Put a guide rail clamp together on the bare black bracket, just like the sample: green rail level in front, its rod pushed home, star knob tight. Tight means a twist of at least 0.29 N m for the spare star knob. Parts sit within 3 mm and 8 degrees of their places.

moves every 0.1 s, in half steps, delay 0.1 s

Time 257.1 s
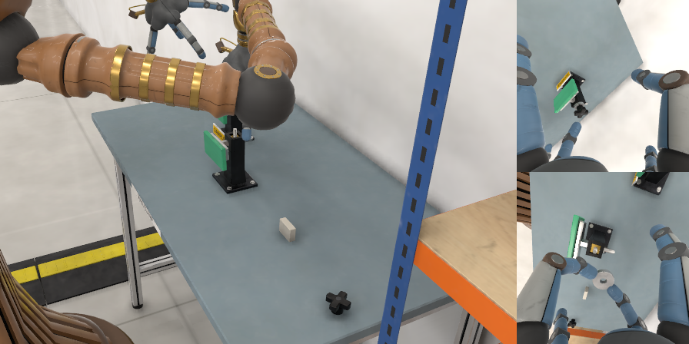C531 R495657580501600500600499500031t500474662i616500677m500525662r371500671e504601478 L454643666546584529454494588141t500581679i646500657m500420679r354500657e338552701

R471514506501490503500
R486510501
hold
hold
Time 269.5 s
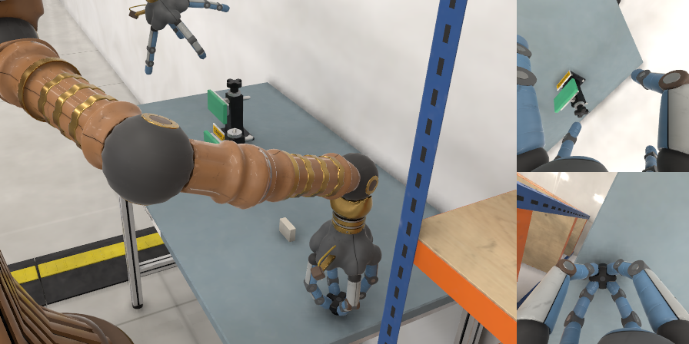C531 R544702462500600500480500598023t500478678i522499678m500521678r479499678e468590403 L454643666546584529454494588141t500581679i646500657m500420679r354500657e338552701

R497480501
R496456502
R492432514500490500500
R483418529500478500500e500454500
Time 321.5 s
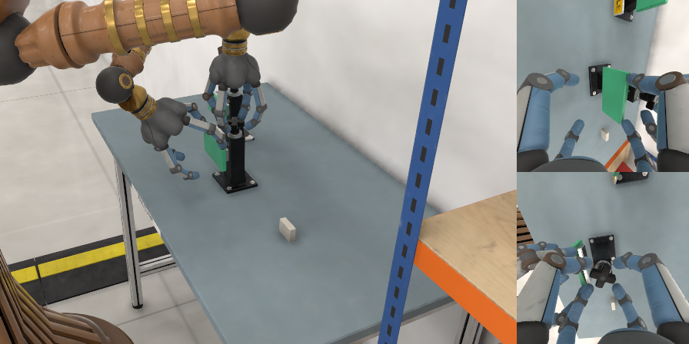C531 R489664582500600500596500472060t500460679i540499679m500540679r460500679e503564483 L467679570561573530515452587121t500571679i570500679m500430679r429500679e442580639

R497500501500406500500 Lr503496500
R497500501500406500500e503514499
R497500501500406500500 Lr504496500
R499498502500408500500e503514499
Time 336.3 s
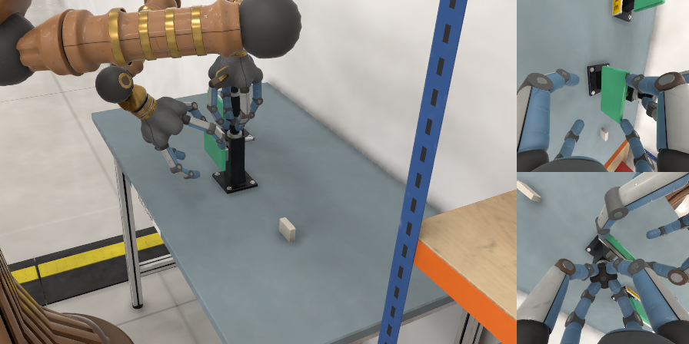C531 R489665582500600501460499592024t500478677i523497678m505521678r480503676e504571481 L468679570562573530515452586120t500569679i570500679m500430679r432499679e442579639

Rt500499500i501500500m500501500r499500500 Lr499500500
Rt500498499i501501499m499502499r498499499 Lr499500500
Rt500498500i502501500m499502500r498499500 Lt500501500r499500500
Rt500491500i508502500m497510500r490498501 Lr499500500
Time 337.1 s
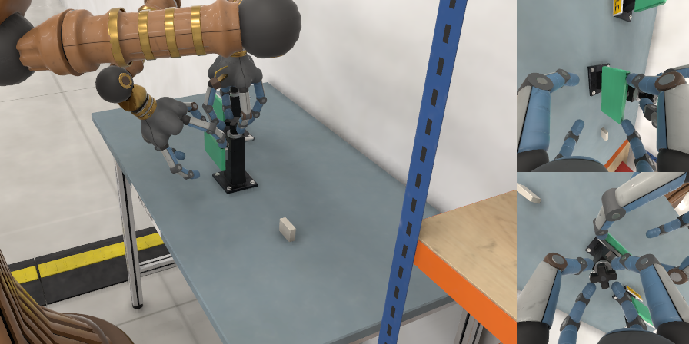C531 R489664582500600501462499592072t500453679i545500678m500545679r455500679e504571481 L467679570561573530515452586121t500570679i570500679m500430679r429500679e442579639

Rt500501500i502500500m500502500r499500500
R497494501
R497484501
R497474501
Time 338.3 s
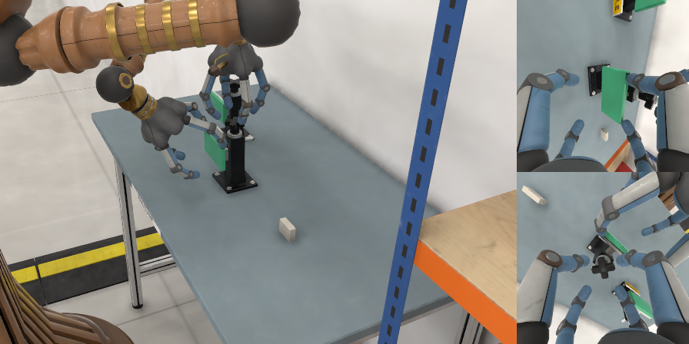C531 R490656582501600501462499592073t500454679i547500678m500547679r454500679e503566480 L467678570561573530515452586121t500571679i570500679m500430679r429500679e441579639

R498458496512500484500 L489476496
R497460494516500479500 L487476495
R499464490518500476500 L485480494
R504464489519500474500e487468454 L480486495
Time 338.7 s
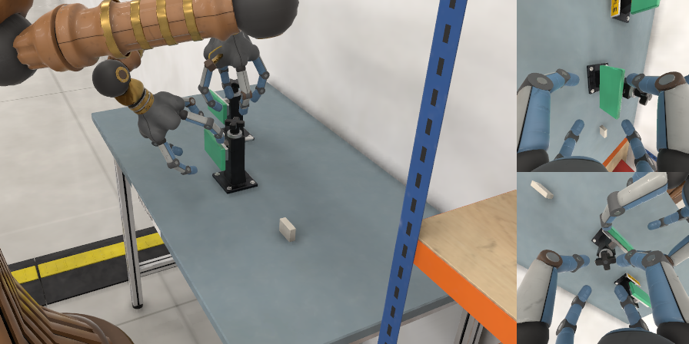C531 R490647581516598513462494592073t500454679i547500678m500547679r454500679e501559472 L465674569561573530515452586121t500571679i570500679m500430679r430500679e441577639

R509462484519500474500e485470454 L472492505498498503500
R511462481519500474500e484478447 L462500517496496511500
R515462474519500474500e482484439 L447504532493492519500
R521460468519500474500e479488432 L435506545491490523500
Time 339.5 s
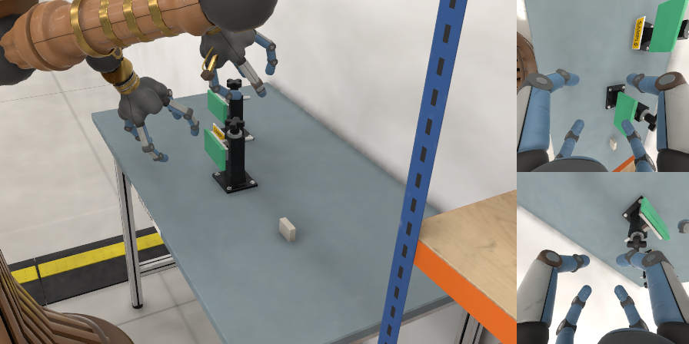C531 R502630567548581534458487590073t500454679i547500678m500547679r454500679e490550442 L445675585539588528514465592121t500570679i570500679m500430679r430500679e426575665

R545474450492502498500e483526449 L493498584492488509500
R537480456489504503500e488514468 L504496569494488503500
R528484468491504504500e489494482 L507494552496490500500
R517488478494502503500 L506496538
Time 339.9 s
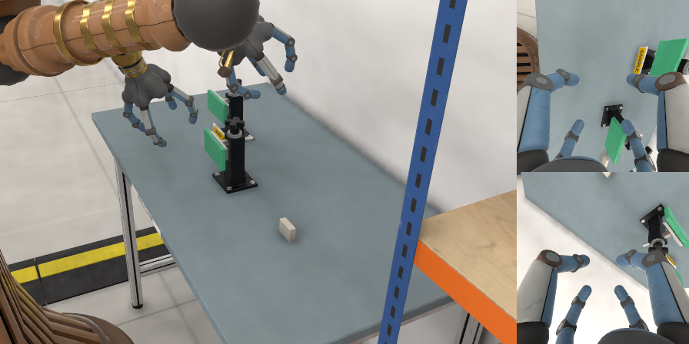C531 R512625556548583529460492591073t500454679i547500678m500547679r454500679e486552433 L444675602532591526507470595121t500571679i570500679m500430679r430500679e409571680

R509492489 L501496522500498500500
hold
R497500501498500499500
hold
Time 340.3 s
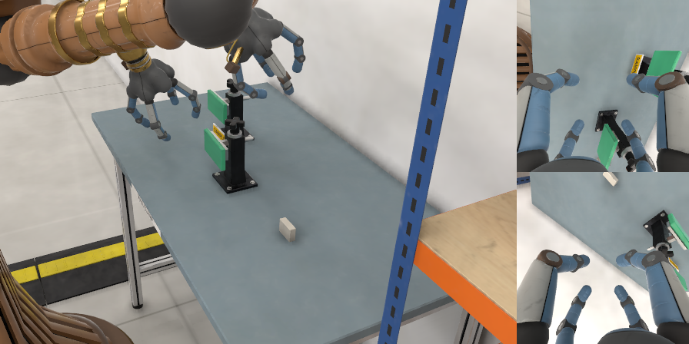C531 R514624554547584527461493592073t500454679i547500678m500547679r454500679e485551432 L445674606531591526506471596121t500571679i570500679m500430679r430500679e407570682

R497498501
hold
L496500502
hold
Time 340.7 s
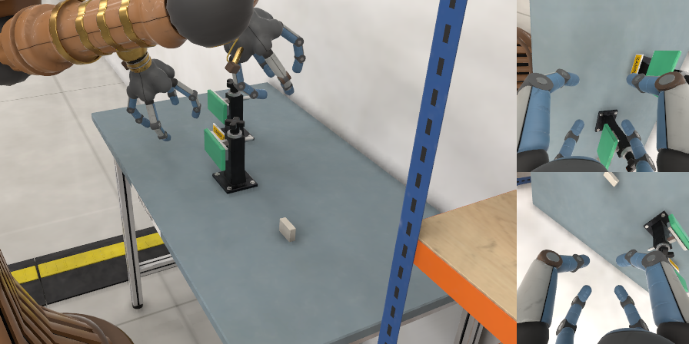C531 R514624554547584526460494592073t500454679i547500678m500547679r454500679e485550433 L445674606531591526506471595121t500571679i570500679m500430679r430500679e407570682

hold
hold
hold
hold
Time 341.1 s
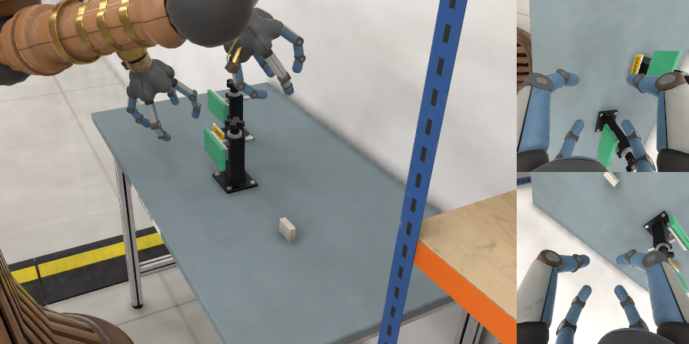C531 R514624554547584526460494592073t500454679i547500678m500547679r454500679e485550433 L445674606531591526506471595121t500571679i570500679m500430679r430500679e407570682

hold
hold
hold
hold
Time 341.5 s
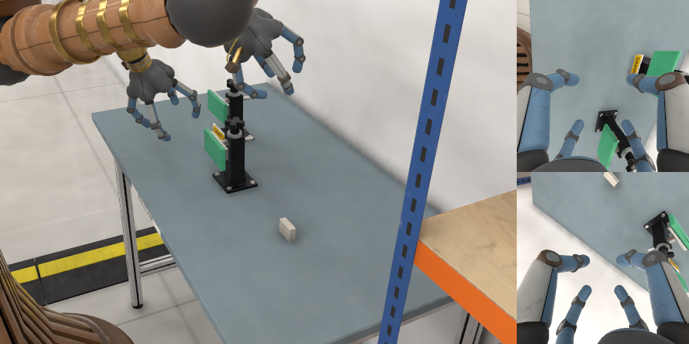C531 R514624554547584526460494592073t500454679i547500678m500547679r454500679e485550433 L445674606531591526506471595121t500571679i570500679m500430679r430500679e407570682

done
